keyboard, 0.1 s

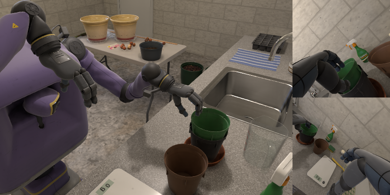R -177 293 475, 0 100 0, 81 0 -58, 83, tips 17 -11 104, 26 92 107, 7 92 107. L 153 455 616, 44 85 -30, -71 53 46, 36, tips 17 -15 105, 26 -66 107, 7 -66 107. Camera 634, 0 54 84, 100 1 0

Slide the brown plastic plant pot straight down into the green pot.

L> a12 f3 s18 e3 j1 z7 index 0 1 0
